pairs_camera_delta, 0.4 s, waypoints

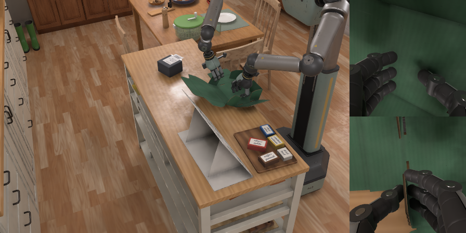R 252 -232 2164, 37 68 63, 34 53 -78, 0, tips 0 -10 144, 23 4 146, 0 6 146, -23 7 147. L 368 -137 2090, -13 53 84, 50 76 -41, 28, tips 0 23 144, 23 -23 147, 0 -23 147, -23 -23 147. Base. Camera 1259, -7 -78 -63

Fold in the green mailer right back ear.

R: position x=+14 y=+1 z=+8 rotation rx=-2.3 ry=-4.7 rz=+6.1 grip=+1 thumb thumb_x=+0 thumb_y=+15 thumb_z=-7 index index_x=+0 index_y=-8 index_z=-3 middle middle_x=+0 middle_y=-8 middle_z=-3 ring ring_x=+0 ring_y=-10 ring_z=-4 | L: position x=+4 y=+8 z=+4 rotation rx=+0.3 ry=+0.1 rz=-0.2 grip=+18 thumb thumb_x=+0 thumb_y=+17 thumb_z=+4 index index_x=+0 index_y=+0 index_z=+0 middle middle_x=+0 middle_y=+0 middle_z=+0 ring ring_x=+0 ring_y=+0 ring_z=+0 | base forward=+0 left=+0 turn_left=+0.0
